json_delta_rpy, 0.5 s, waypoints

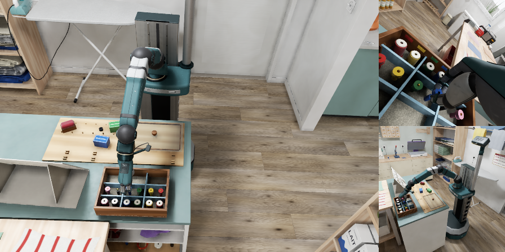R 788 -14 70, 0 0 -100, 100 -4 0, 11, tips 15 30 125, 21 55 125, 4 57 126. Base. Camera 1402 212 1133, -68 0 -73, -5 100 6

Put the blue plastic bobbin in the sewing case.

{"arm": {"position": {"x": -0.8, "y": -0.4, "z": -3.8}, "rotation": {"roll": 0.1, "pitch": 0.0, "yaw": 0.0}, "grip": 0.00, "thumb": {"thumb_x": -0.3, "thumb_y": 11.8, "thumb_z": -2.9}, "index": {"index_x": -0.5, "index_y": -4.8, "index_z": -1.7}, "middle": {"middle_x": 1.0, "middle_y": -7.0, "middle_z": -4.0}}}
